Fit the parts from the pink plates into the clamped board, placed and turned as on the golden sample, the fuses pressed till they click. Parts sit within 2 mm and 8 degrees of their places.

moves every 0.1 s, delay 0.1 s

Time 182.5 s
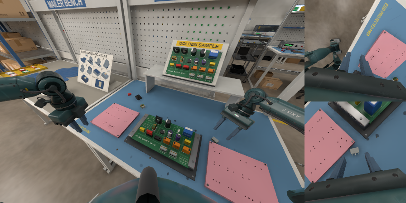C539 R583609323458588480453498588055e627558262 L422592318501600500521499598027e372525262

hold
hold
R498504499499500500480
R496509497
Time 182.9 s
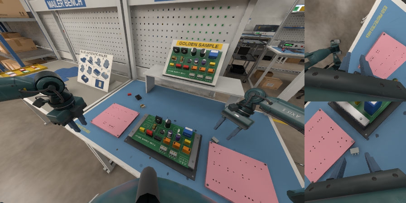C539 R583609323458588479453498588055e627558262 L422592318500600500521500598027e372525262

R493516495500501500500
R491520494
R492517496
R495511498
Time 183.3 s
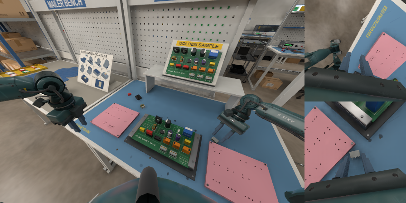C539 R579617321458588479453498588035e626560261 L422592318500600500521500598027e372525262

hold
R499501499
R500500500500500500465
R500500500
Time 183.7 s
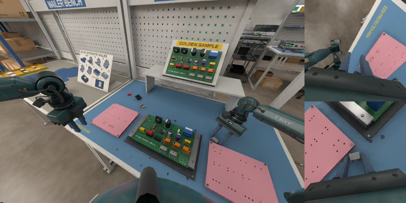C539 R579618321458588479453498588035e626560261 L422592318500600500521500598027e372525262

hold
hold
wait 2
R500496500
R500491500500500499500
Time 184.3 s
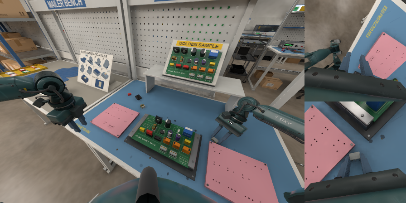C539 R579618321458588479453498588029e626560261 L422592318500600500521500598027e372525262

R500483500501500498500
R498475501502500496500
R493467503505500490500
R488463504508500483500
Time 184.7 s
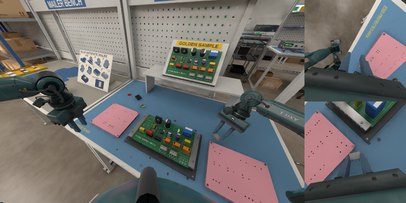C539 R577607321465592483453498588029e627557261 L422592318500600500521500598027e372525262

R485462505511500479500
R484465505512500478500
R488474505510500483500
R492484503506500489500
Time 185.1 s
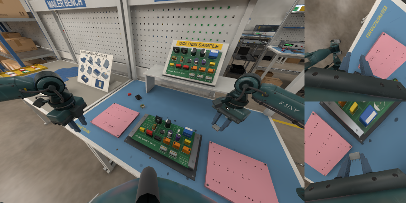C539 R572593323492600498453498588029e625555267 L422592318500600500521500598027e373525262

R496492501
hold
R500500500500500500500
hold
R500501500 B500500499
B500504493
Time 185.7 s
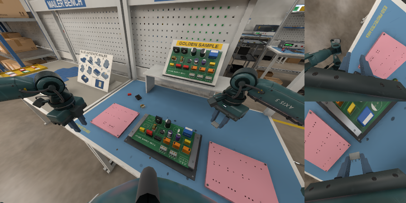C539 R570590323499600502453498588029e623555271 L422592318500600500521500598027e372525262

B501510481
B502516466
B503522453
B504527443
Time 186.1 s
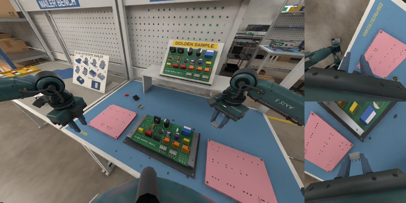C539 R570590323498600502453498588029e623555268 L422592318500600500521500598027e372525265

B505531436
B505533431
B505534428
B505533430
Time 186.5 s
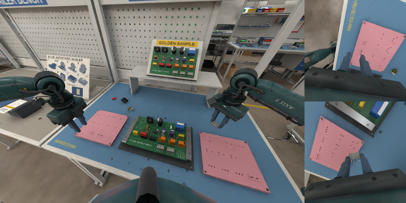C539 R570590323498600502453498588029e623555271 L422592318500600500521500598027e372524262

B505530435
B505527441
B504523451
B502518463
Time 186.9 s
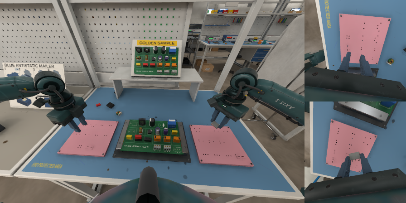C539 R570590323498600502453498588029e623555271 L422592318500600500521500598027e373524262

B501511476
B500504490
R501500500
hold
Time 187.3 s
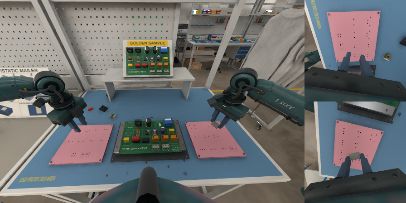C539 R570590323498600502453498588029e623555271 L422592318500600500521500598027e373524262

hold
hold
hold
R493500500499502503500 L507499501499503497519
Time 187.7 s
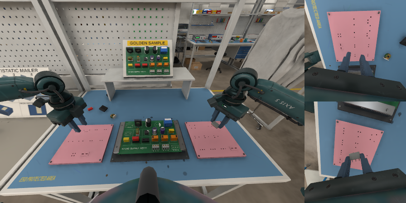C539 R570590323498600501453498588029e623555271 L422592318500600500521500598027e372525262

R482500500497505507500 L516498503498507492500
R467499501495509512500 L531496505498514485500
R453499502492513518500 L544494507498520479500
R441498502489516522500 L553493508499523473500
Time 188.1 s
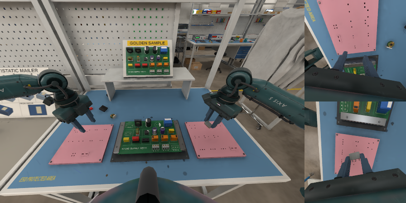C539 R556590324480598495466498594029e619558276 L434590320520598495540496591046e374526267

R435498502486518524500 L559491509500525469500e510510521
R432496502483518524500 L561489510504525467500e512513523
R432496503481517524500 L562488510507524466500e513520524
R433495503481516524500 L560488510509521466500e514524523
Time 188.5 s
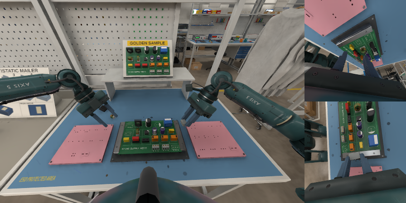C539 R531588324449584483487512598029e612565282 L457586323555582486561472574046e378529274

R434495502479516523500 L559488510511519466500
R439494502479513521500 L552490508511515470500
R448494502482510518500 L541493505509510476500
R463496501487507513500 L527496502506505485500
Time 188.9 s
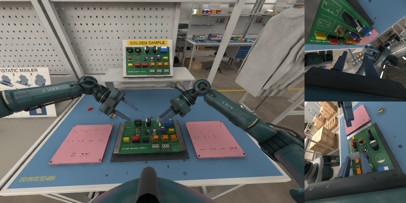C539 R504585325421555474498540591029e600576287 L481581327582553478556434550046e385541284

R478498501492504508500 L515499501503502493500
R490499501 L507500500502501497500
R497500501499501501500
R500500500
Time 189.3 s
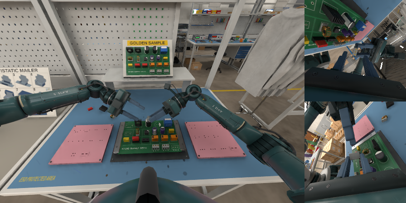C539 R495584325415544473498550587029e594581288 L487581328586545477551426545046e388546287

hold
L500500500500500500482
L504503500500500499500
L509506498500501498500
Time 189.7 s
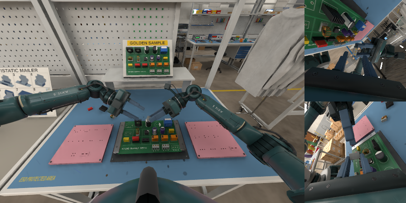C539 R495584325414544473498550587029e594581288 L487581328587544477550426545033e388547287

L515509496500501498500
L519510495500500498500
L516508496500500499500e507502506
L510505497
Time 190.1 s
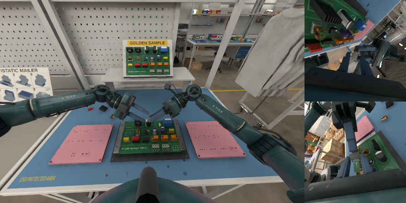C539 R495584325414544473498550587029e594581288 L494585326587542476548425545028e392550289

L505502499
hold
hold
L499500500500500500472
hold
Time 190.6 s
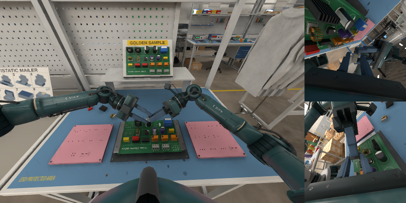C539 R496584325414544473498550587029e594581288 L496586326587542476549425545028e392549290

L500500500
hold
hold
hold
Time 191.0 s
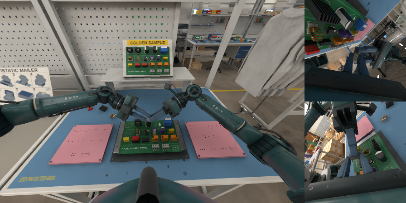C539 R496584325414544473498550587029e594581288 L495586326587542476548425545013e392549290

hold
hold
R500500500500500500514
R500500500500500500512
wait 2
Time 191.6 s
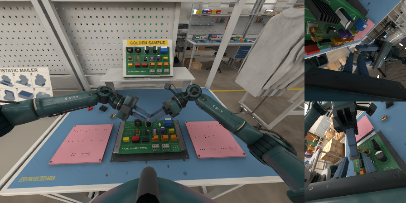C539 R496584325414544473498550587041e594581288 L496586326587542476549425545013e392550290

hold
R501500500
R505497502
R511494504
R519492505500500499500
R529492505500500496500
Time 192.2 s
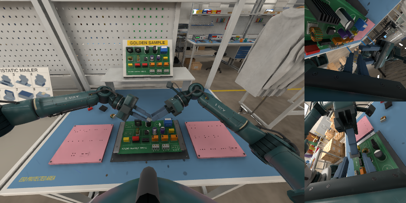C539 R499583327414544473498550587041e595580288 L496586326587542476549425545013e392549290

R540495504501501490500
R551501501501503483500
R560506498501505477500 L501500499499500501500
R567509496501506473500 L503502498498498504500
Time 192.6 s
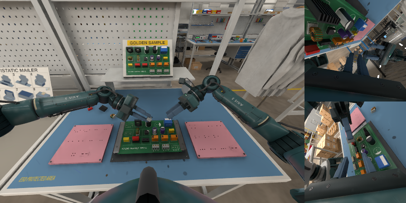C539 R518582328424560476511548587041e604573285 L496586326587542476549425545013e392549290

R570510495502506472500 L509504495494495511500
R571509495503507471500 L515507490490491519500
R573509495504508471500 L521509486487487526500
R573509495505509471500 L525511484485482531500e539440521
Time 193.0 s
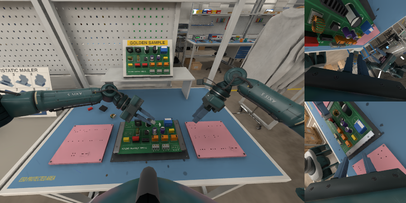C539 R553586326457590488541531586041e620559274 L502588321576561479559447561013e398537295

R570508496506509472500 L526512483485477533500e555429519
R564506496506508475500 L525512483488474533500e570427511
R551505496505507480500 L524511484491472532500e583432500
R535503497504505486500 L523510484493470532500e593441488
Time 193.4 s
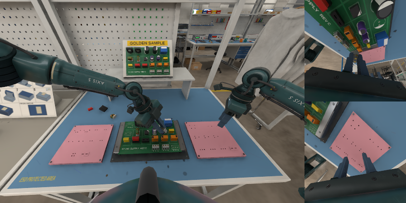C539 R578590324489599499558508581041e626553266 L512593315550586486550484585013e418515300

R519502499502502493500 L523510485497469530500e594456478
R507501500501501497500 L522511485500470528500e584478477
L519513486501475523500e564498484
L514515490502482516500e543510493
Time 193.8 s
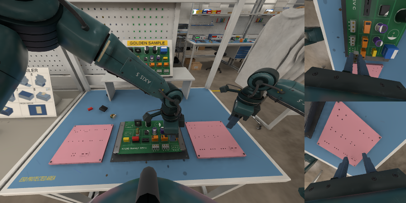C539 R585590324498600502561499579041e628551262 L522598308512599497511502599013e457496293

L509516494502489509500e525513500
L504516497501495503500e509514506
L501513499e499513508
L500508499e497510507
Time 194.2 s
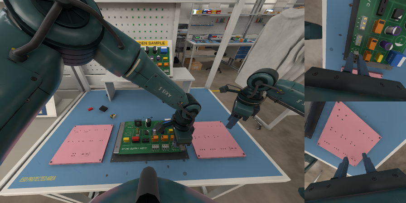C539 R585591324498600502561499579041e628551262 L525605306500600499496501600013e469501292

L500504500e497506505
hold
hold
hold
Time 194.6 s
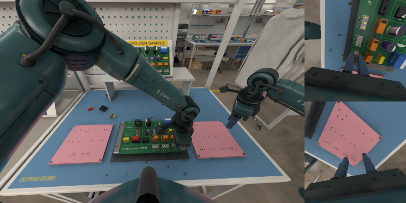C539 R585590324498600502561499579041e628551262 L525607306500600499496501600013e468504294

L500501500
L500502500501499501500e500503502
L500503500501498501500e499505503
L500503500e498506504
L500504500e497506504
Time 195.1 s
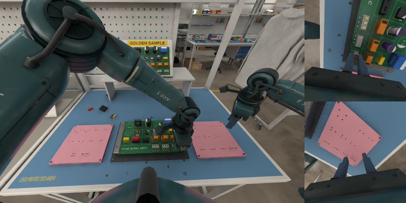C539 R585590324498600502561499579041e628551262 L525608306500600500494500600013e468505295

L500505500e498507504
L500505500e498507504
L500505500e499507504
L500506500e499507504
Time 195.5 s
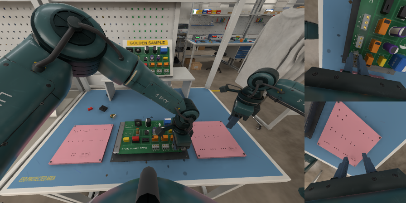C539 R585590324498600502561499579041e628551262 L525609306500600500494500600013e467508297

L500505500
L500500500
hold
hold
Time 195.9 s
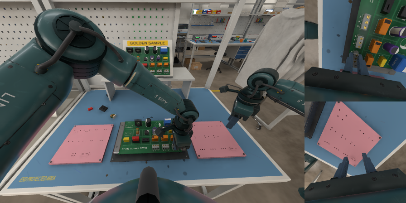C539 R585590324498600502561499579041e628551261 L525610306500600500494500600013e466509298

hold
hold
hold
L500500500500500500514
L500500500500500500507
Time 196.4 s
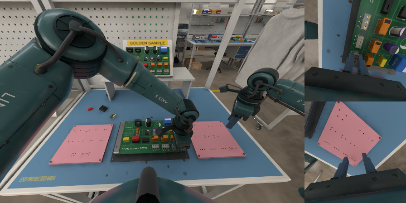C539 R585590324498600502561499579041e628551262 L525610306500600500494500600013e467509298

hold
hold
hold
hold
L500498500e497502502
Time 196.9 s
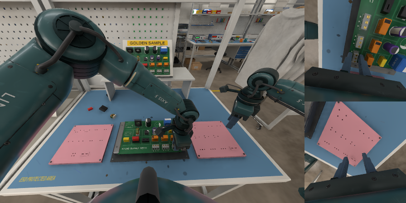C539 R585590324498600502561499579041e628551262 L525610306500600500494500600020e467509298

L500491500e491502504
L499482500500499500540e487500504
L492477504500493500500e482492502
L483475511500485500500
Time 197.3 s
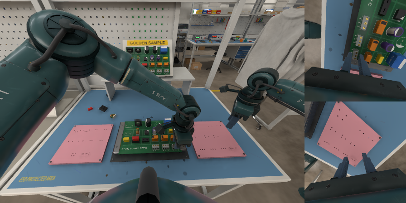C539 R585590324498600502561499579041e628551262 L525604306500600500492500600024e463509299

L470481520500473500500
R500500500 L457491526500462500500
L448497532500455499500
L445499533500452499500
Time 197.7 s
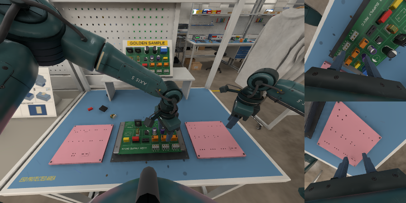C539 R585590324498600502561499579041e628551262 L510598316500600500449500586060e451503298

L445499534500450500500e463495497
L445499534500450500500e454510502
L445500534500451500500e445524504
L444501534500451500500e447529502
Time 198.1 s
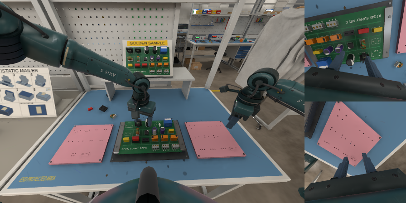C539 R585590324498600502561499579041e628551262 L485597331501600500404501527060e432502298

L444500535500450500500e454527498
L445500535500450500500e463524496
L445501534500450500500e473518495
L445501534500451500500e478517495
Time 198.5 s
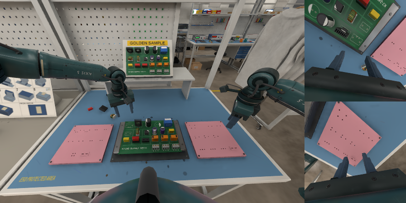C539 R585590324498600502561499579041e628551262 L460598346501600500412501452060e411514298

L451505530500457500500e485517498
L460512524500464501500e493515501
L473520516500475501500e499514504
L486525509500487500500e500517505
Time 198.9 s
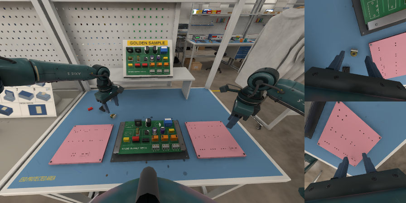C539 R585590324498600502561499579041e628551262 L440601358501600500456500410060e405521296

L495522504e499516503
L499515501e498512501
L501507500501500500500e499506501
Le499502500
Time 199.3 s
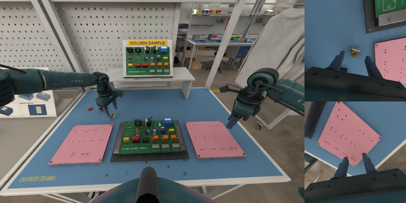C539 R585590324498600502561499579041e628551262 L438610359501600500462500407060e404528298

hold
hold
L500505500500502500480
L499511501500504501500
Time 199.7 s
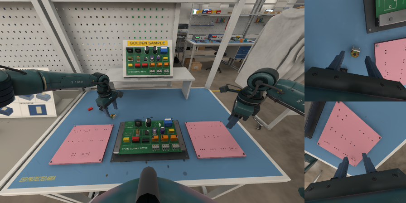C539 R585590324498600502561499579041e628551262 L438610359501600500462501407060e404528298

L499518501500504501500
L500522500
L500519500500501500500
L500512500
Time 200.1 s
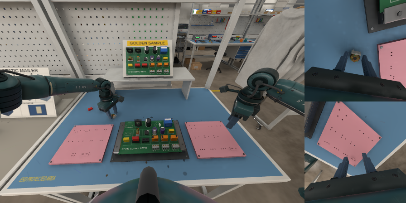C539 R585590324498600502561499579041e628551262 L438618360500600500458500409040e405532299

L500505500
hold
hold
L500500500500500500460
hold
